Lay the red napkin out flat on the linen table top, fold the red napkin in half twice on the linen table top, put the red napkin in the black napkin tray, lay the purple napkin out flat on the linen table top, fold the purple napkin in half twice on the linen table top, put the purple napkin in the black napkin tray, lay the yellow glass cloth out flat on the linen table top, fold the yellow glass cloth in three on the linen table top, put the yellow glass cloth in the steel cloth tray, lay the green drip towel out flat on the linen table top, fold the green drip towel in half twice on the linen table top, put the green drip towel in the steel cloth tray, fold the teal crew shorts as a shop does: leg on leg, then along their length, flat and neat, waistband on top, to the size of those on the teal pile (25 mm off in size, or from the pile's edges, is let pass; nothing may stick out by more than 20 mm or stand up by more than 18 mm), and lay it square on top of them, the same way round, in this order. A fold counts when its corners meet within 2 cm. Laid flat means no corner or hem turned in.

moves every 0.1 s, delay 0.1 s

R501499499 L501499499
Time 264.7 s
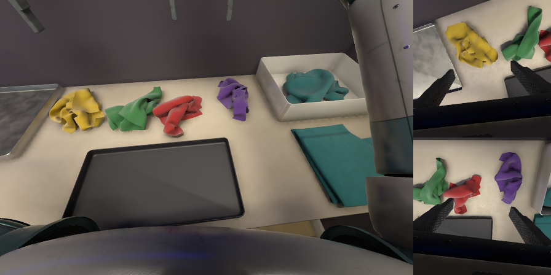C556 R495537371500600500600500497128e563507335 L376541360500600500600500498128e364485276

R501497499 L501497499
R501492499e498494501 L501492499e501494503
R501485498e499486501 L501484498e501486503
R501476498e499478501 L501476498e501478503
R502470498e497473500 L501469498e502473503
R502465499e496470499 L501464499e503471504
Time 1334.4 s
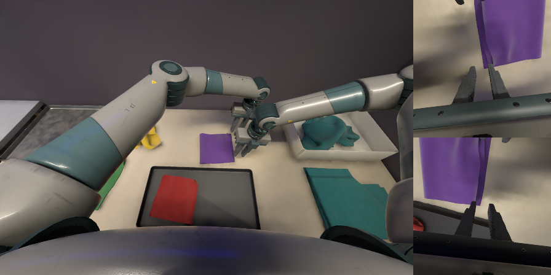C556 R536658334483598500598517502028e623554322 L536658370482598500402482498028e471565340

hold
R493499498500500498495 L492499499500500498494
R486500497500500495482 L485499499500500495481
R475500497500499491500 L474500501500499491500
R467501496500499488491 L467501501500499487472
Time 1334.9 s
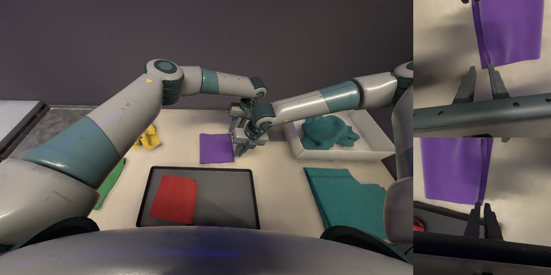C556 R533658334485599500599515502009e620554324 L533658370485599500401485498028e467565342

R464502497501499488500e438497534 L464502500500499487500
R465503497501500490500 L465503499500500490500e444502506
R471507497501500493500e454505520 L471507498500500494500
R477510497 L477510498
R485515498500500499500 L485516497
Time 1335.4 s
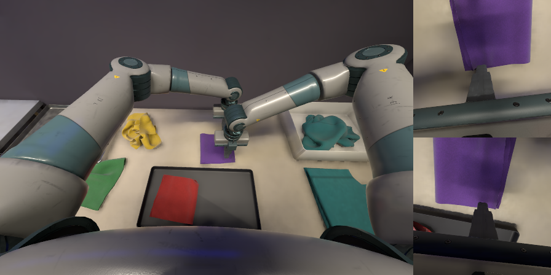C556 R521660333500600500600500503000e599553336 L521660370500600501400500497000e445565345

R492516499 L492516499
R499514500 L499514499
R505511499 L504510500
R511507499 L510506499
R514504499 L514504499
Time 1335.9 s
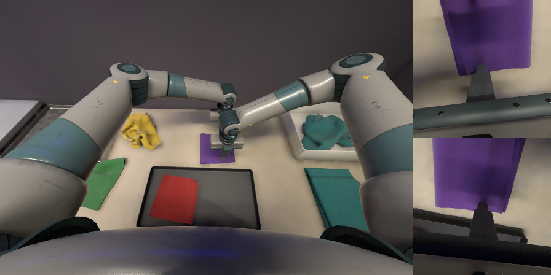C556 R519665333500600500600500503000e594559337 L518666370500600500400500497000e442569345

R515502499 L515502499
R514501499 L514501499e516502498
R512500499 L512500500
R511500499 L512499499
R511500499 L511500499
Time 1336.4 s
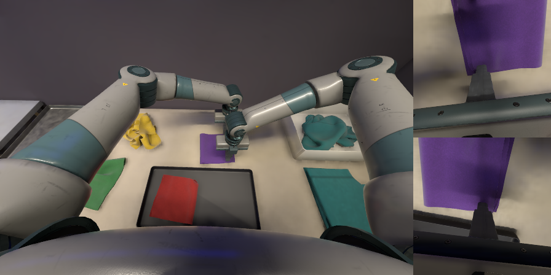C556 R525667333500600500600500503000e599560335 L524667370500600500400500497000e448571344

R511501500 L511500499
R509501500 L509501499
R508502500 L507501500
R506503499 L506503499
R505503499 L505503499
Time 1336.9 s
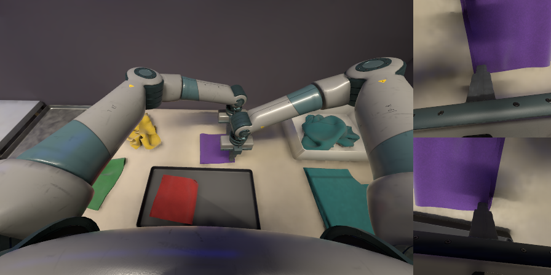C556 R529668333500600500600500503000e603559334 L528668370500600500400500497000e452572344

R504503499 L505503499
R504502500 L505502499
R503500500 L504499499
R502497499 L502496499
R501493499 L500492499
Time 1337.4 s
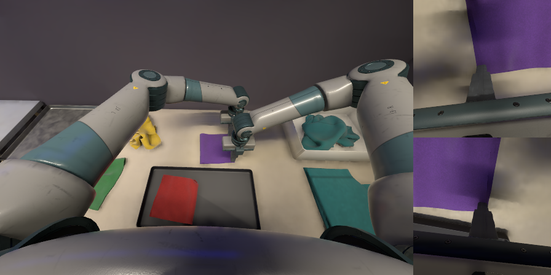C556 R531669333500600500600500503000e605560333 L530669370500600500400500497000e455573343

R500489499 L499489499
R498480499e500485501 L498481499
R496473499 L496473498
R495472498 L496471499e494482504
R496476498 L496475499
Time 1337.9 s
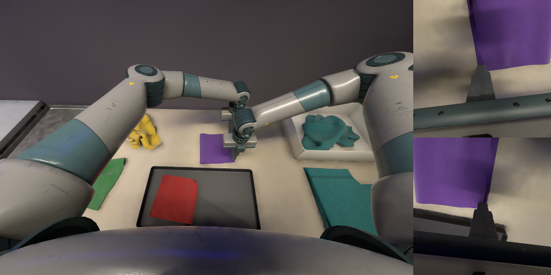C556 R531662333500600500600500503000e606556333 L530662370500600501400500497000e454570344

R497485498 L497485499
hold
R499497499 L499497498
L499498499
hold
hold
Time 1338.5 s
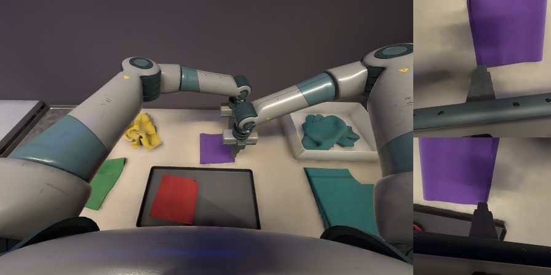C556 R530657333500600500600500503000e606551333 L530657370500600500400500497000e452565345

R497500499500500500514 L496500499500500500514
R493501500 L492501499500500500517
R489503500 L486503499
R485504499500500500508 L481504499500500500511
R484506499 L479505498
R483506499500500500511 L479506498500500500514
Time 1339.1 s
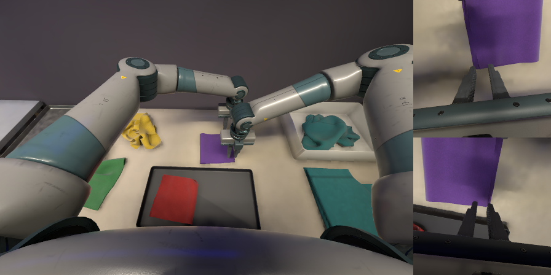C556 R527658333500600500600500503022e603553334 L526658370499600501400499497028e449565345

R484507499 L479507498
R484508499500500500514 L479508498500500500517
R486510498 L482509498e487504500
R489511499 L485511498
R493511499 L491510499
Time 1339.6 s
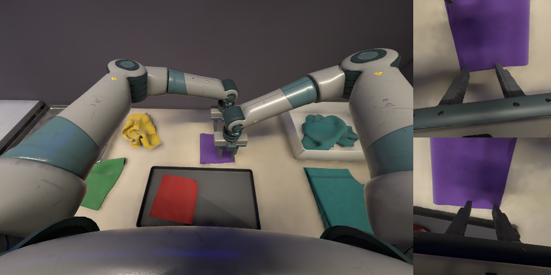C556 R521662333500600500600500503047e597556336 L518662370500600501400500497059e441567345

R497511499 L495510499
R499510499e497505501 L498509499
R499510499 L499509499
R499509499 L500509499
R499509499 L499509499
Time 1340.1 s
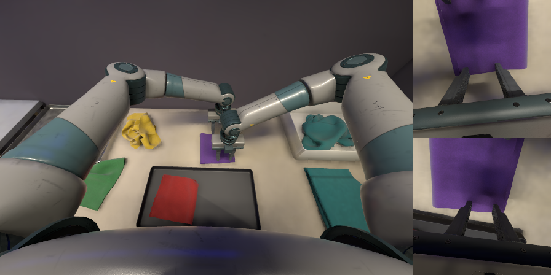C556 R520666333500600500600500503047e594559337 L516666370500600500400500497059e440569345

R499507499 L500508499
R499506499 L500506499
L500503499
hold
hold
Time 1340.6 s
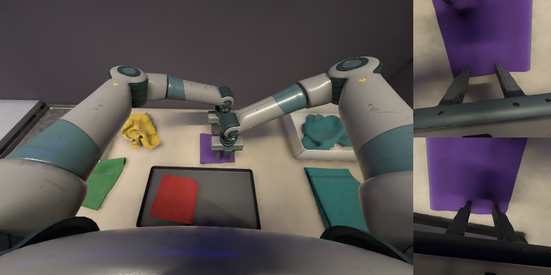C556 R519669333500600500600500503047e594561337 L516669370500600500400500497059e441571345

R500501499500500500503 L499500500500500500503
L500500500
R501501499500500500504 L500500500500500500504
R502501499 L501500499
R503501499500500500504 L502500499500500500503
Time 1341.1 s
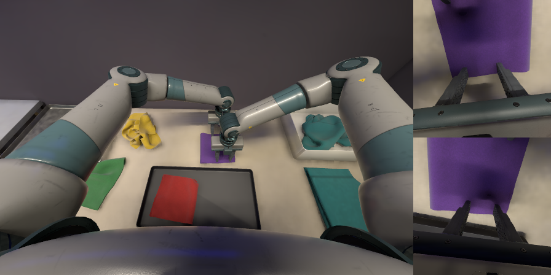C556 R519669334500600500600500503053e594561337 L516669370500600500400500497066e441571345

R503501499
R503501499500500500504 L502500499500500500504
R503501499 L502500499
R503501499 L502500499
R503501498 L502500499
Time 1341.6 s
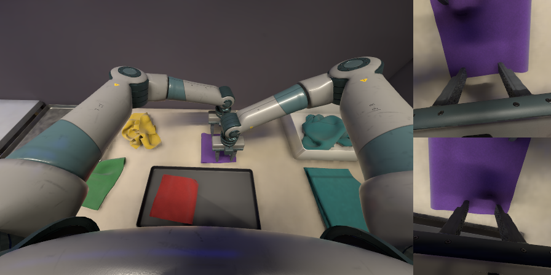C556 R520669334500600500600500503059e595561337 L517669370500600500400500497072e441571345

hold
hold
hold
R501499498 L500498500
R501497498 L500496500
R501494499 L500492500
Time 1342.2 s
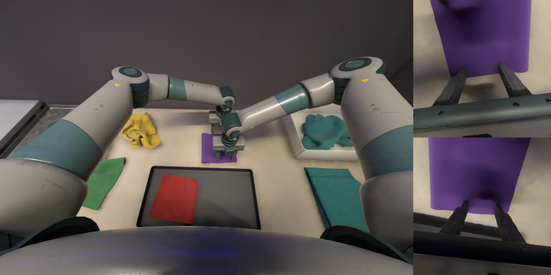C556 R521669334500600500600500503060e595561337 L517669370500600500400500497072e442572345

R501490499500500500497 L501488499500500501490
R503483499 L503482499
R506478499 L506478498500500500489e506486502
R510476499 L511477498
R515479499500500500497 L517480498500500500497
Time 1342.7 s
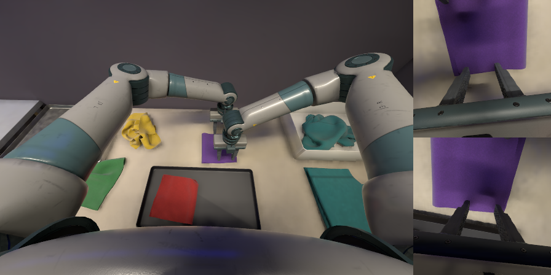C556 R522664333500600500600500503057e597558336 L518664370499600500400499497057e442568345

R518483500 L523484499
R519488501 L525489499
R517493502 L523493499
R513496502 L518496499
L511498499
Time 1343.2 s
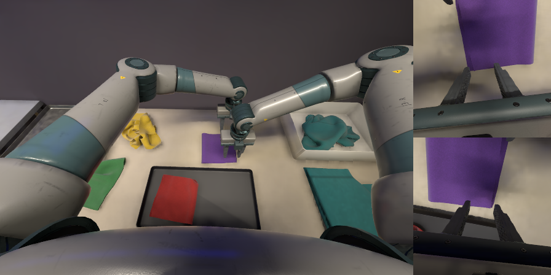C556 R529658334499600500600501503054e605553333 L527659370499600500400499497054e450566345

R503499499 L505499499501500500503
R500499499
L500499498500500499496
hold
L499499499
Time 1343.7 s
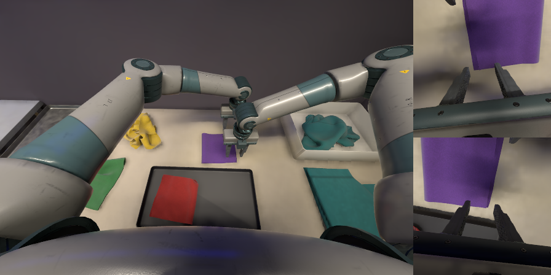C556 R531658334499600500600501503054e607552332 L530658370499600500400499497056e453566345

L499499499500500500500
hold
hold
R499502498500500500503 L498502499
R499506498500500501500 L498506499500500501495
R500512498500501502495 L497512498500501501500
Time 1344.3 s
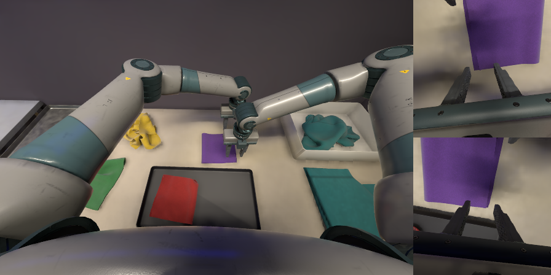C556 R531658334499600500600501503057e607552332 L530658370500600500400500497053e452566345

R501516498 L497516498500501501493
R501517499500501502500e503512498 L497517498501501502500
R500517499500501502500 L497516499501501502500
R500514499500501502500 L498513499
R499511499 L498510499
